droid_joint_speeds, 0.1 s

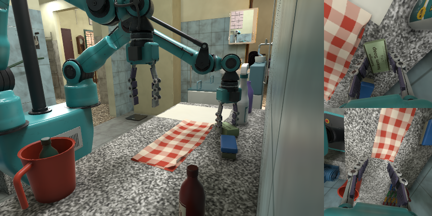R joints -21 20 115 0 90 111, 516 6 189, 0 0 -100, 100 0 0, 60. L joints 11 58 119 0 90 -57, 709 306 26, 0 0 -100, 73 69 0, 54. Torso joints 68. Camera 835 -479 317, -46 85 -26, 88 47 -3

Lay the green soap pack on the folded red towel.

[0.00, 0.00, 0.00, 0.00, 0.00, 0.00, 0.48, -0.04, -0.50, -0.05, 0.00, 0.00, 0.04, 0.62, 0.000]
